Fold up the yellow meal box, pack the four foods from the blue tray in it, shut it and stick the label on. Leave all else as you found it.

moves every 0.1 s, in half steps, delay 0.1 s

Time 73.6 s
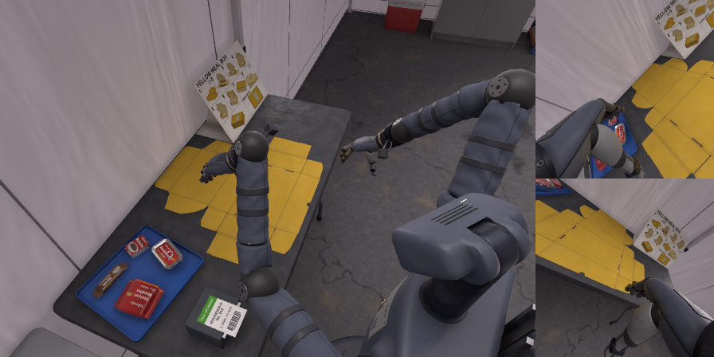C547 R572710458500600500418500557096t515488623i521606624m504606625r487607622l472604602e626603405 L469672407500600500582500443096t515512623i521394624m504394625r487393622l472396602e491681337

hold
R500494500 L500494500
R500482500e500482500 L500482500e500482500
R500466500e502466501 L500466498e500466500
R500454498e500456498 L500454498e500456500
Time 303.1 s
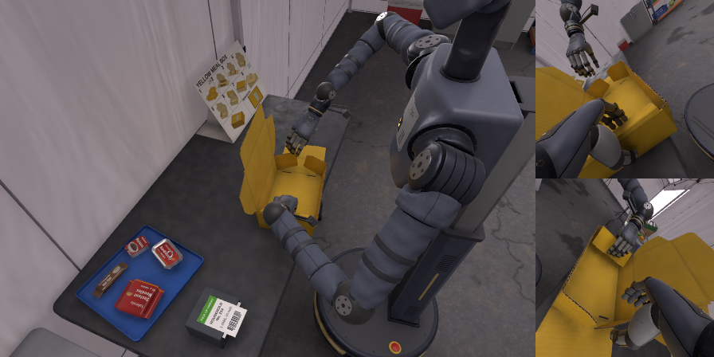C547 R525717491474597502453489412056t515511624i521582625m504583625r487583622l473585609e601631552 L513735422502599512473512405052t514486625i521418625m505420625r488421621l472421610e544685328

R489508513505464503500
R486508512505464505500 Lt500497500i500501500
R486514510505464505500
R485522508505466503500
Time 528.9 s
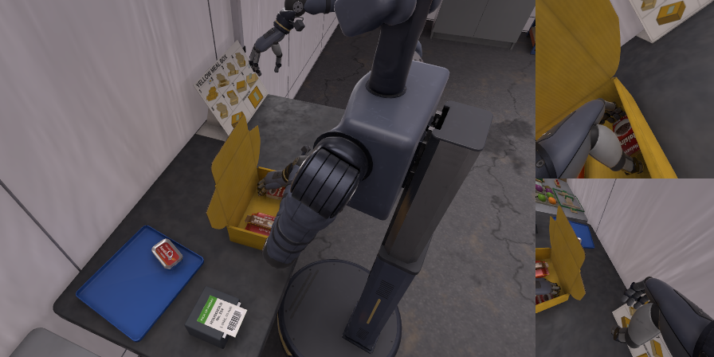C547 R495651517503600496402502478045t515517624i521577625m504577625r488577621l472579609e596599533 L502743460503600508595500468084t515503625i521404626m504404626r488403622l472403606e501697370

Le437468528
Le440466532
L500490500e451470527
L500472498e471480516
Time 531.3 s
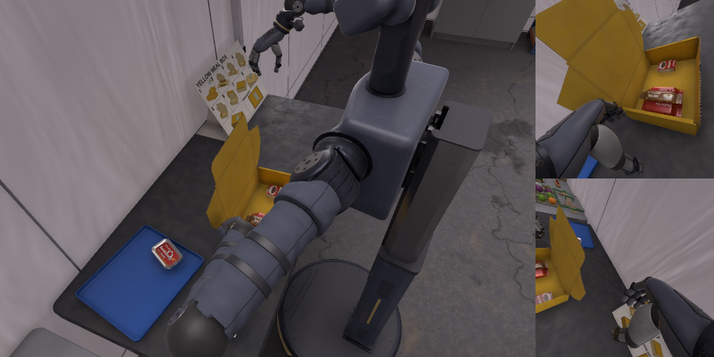C547 R495651517503600496402502478045t515517624i521577625m504577625r488577621l472579609e596599533 L474717385506600504545500410084t515503625i521404626m504404626r488403622l472403606e474628292

L449502418500500498500
L456500431500500498500
L460498440e526470487
L465498449
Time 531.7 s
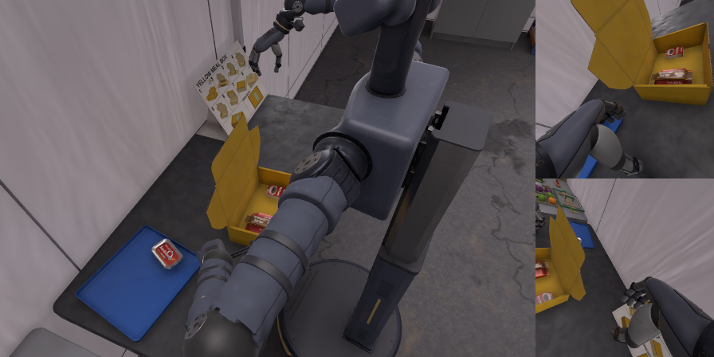C547 R495651517503600496402502478045t515517624i521577625m504577625r488577621l472579609e596599533 L462717366508600504545500410084t515503625i521404626m504404626r488403622l472403606e484615285

L468498463500498500500
L472502470500496498500
L470502472
L467500475500496500500
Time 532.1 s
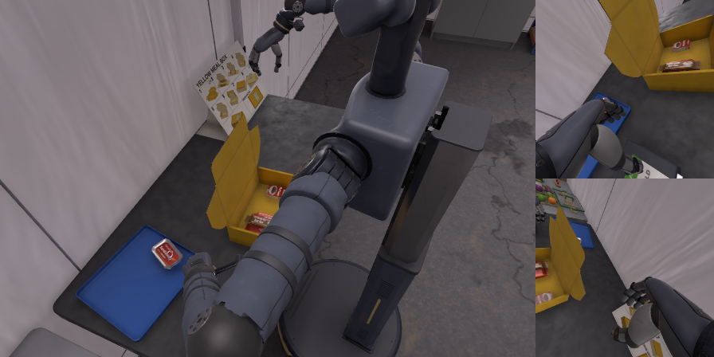C547 R495651517503600496402502478045t515517624i521577625m504577625r488577621l472579609e596599533 L455717359508600504546500411084t515503625i521404626m504404626r488403622l472403606e484612285

L447502495500494500500
L420504518500492500500
L408506535500490500500
L407506542500488500500
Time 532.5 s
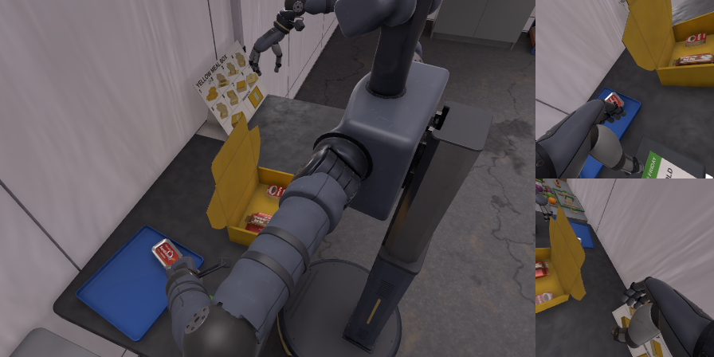C547 R496651517503600496402502478045t515517624i521577625m504577625r488577621l472579609e596599533 L443718358508600505550500413084t515503625i521404626m504404626r488403622l472403606e482615286

L409506548500488500500
L412508553500490502500
L423514563500490502500
L436520574500488502500
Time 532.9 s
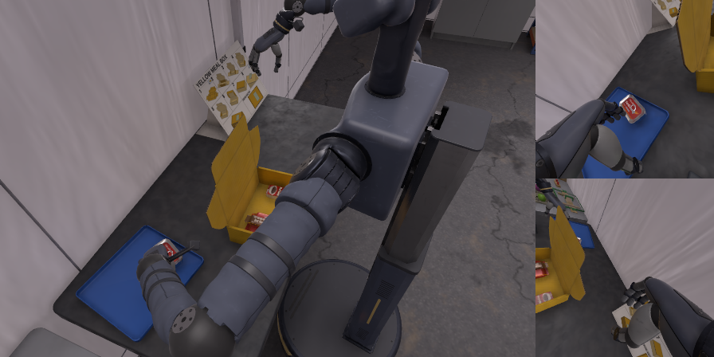C547 R495651517503600496402502478045t515517624i521577625m504577625r488577621l472579609e596599533 L421720370508599506558500418084t515503625i521404626m504404626r488403622l472403606e471633295

L456526579499488502500
L474528579499490502500
L488524567500492502500
L496518550500494500500e482526535
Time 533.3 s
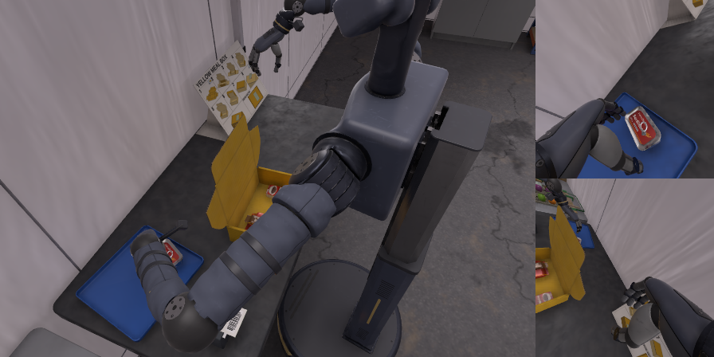C547 R495651517503600496402502478045t515517624i521577625m504577625r488577621l472579609e596599533 L413725386508600506564500423084t515503625i521404626m504404626r488403622l472403606e465643304

L499510529
hold
L500500500
hold
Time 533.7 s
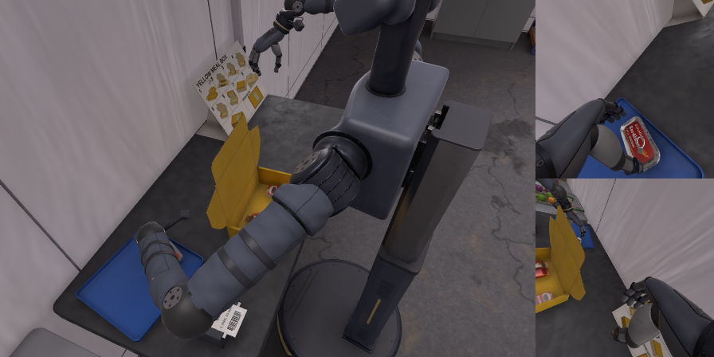C547 R495651517503600496402502478045t515517624i521577625m504577625r488577621l472579609e596599533 L413727393508600506566500425084t515503625i521404626m504404626r488403622l472403606e463646309

Lt500504500i500496500m500496500r500496500l500497499
L502504501t500511498i500488498m500488499r500488499l499491495
L502510501500498500500t500518493i500481492m500484495r500484496l500487492
L500518502500496500500t501518491i500483491m500483492r500483493l499484489
L500524502t502513493r500489493
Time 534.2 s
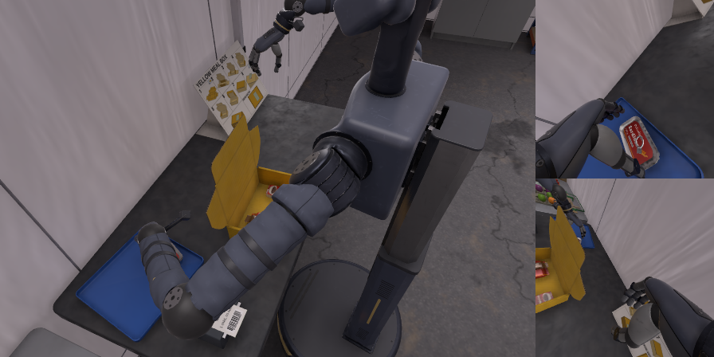C547 R495651517503600496402502478045t515517624i521577625m504577625r488577621l472579609e596599533 L413728393508600506566500425096t515513623i521393623m504393624r488392621l472396602e463647309

L500528502500496500500t499506496m500493496r500493495
L500530500i500498499r500497498l500496497
L502530501t499500499
L500532500
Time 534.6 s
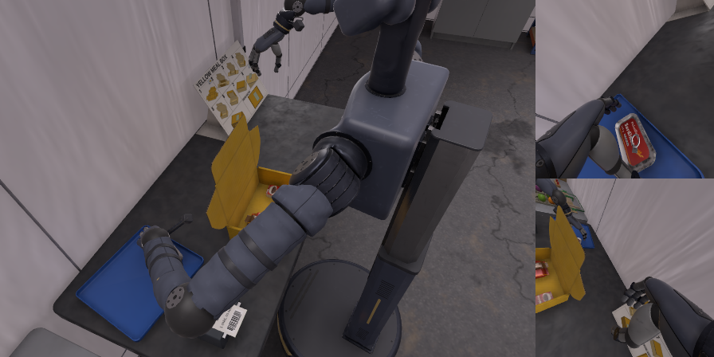C547 R495651517503600496402502478045t515517624i521577625m504577625r488577621l472579609e596599533 L413734393508600506568500427096t515525616i521382616m504381618r487381614l472385595e463650311

L500530498
L500528498
L500522500
L500516500
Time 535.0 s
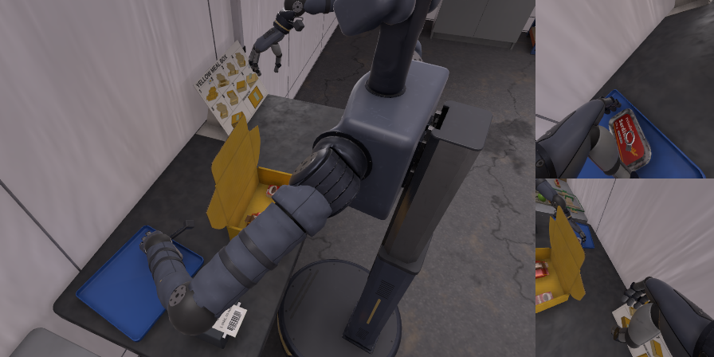C547 R495651517503600496402502478045t515517624i521577625m504577625r488577621l472579609e596599533 L413741393507600506568500427096t515525615i521381616m504381617r487380614l472384593e463654314

L500508500
hold
L500500500
hold
Lt500499501i500503502m500502502r500502502l500502502
Lt500491506i500512507m500511507r500511507l500510508
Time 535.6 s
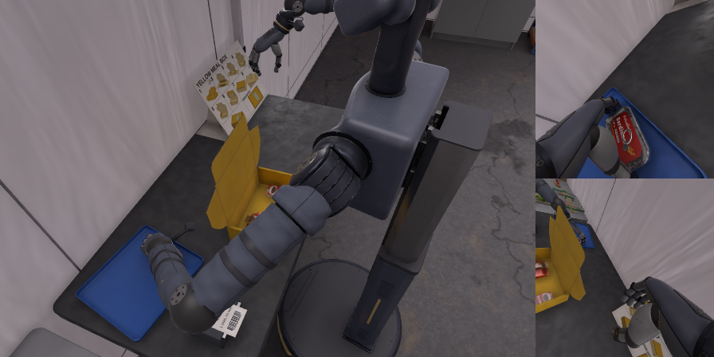C547 R495651517503600496402502478045t515517624i521577625m504577625r488577621l472579609e596599533 L413743393507600506568500427096t515525615i521381616m504381617r487380614l472384593e463655314

Lt500489507i500513507m500512507r500512507l500511509
Lt500490506i500512507m500513506r500513506l500511508
Lt500493503i500503501m500512502r500512502l500510506
Li500501500m500499500r500504501l500502501
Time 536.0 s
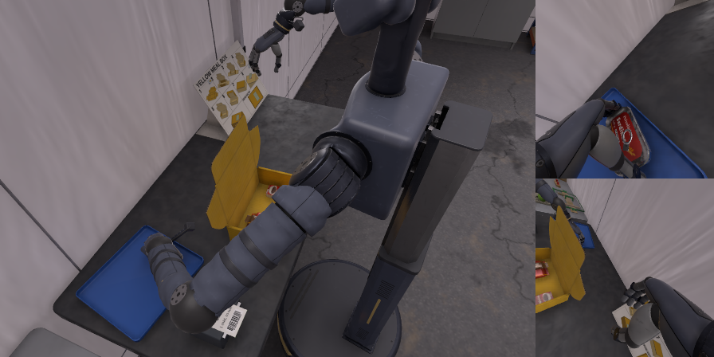C547 R495651517503600496402502478045t515517624i521577625m504577625r488577621l472579609e596599533 L413743393507600506568500427096t515518621i521391623m504394625r488394621l472396603e463655314

Lt500485504i500504501m500499499
Lt499477505i500507502m500501500l500498499
Lt499476505i499510503m500505501r500504501
Lt499479504i499511503m500506501r500506502
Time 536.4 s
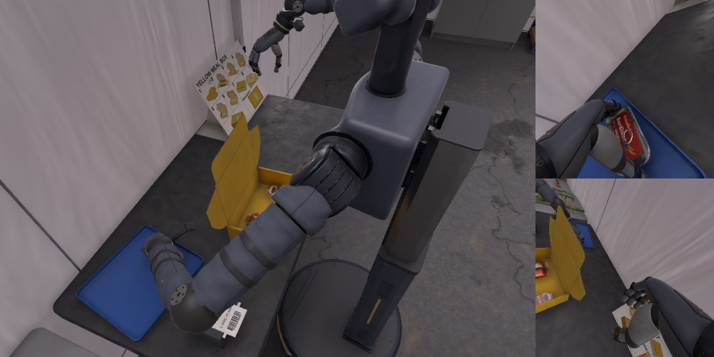C547 R495651517503600496402502478045t515517624i521577625m504577625r488577621l472579609e596599533 L413743393507600506568500427096t516514622i521391622m504392624r487393621l472397603e463655314

Li500512504m501507501
Lt499480504
Lr501505501
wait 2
L500484500
L502464500
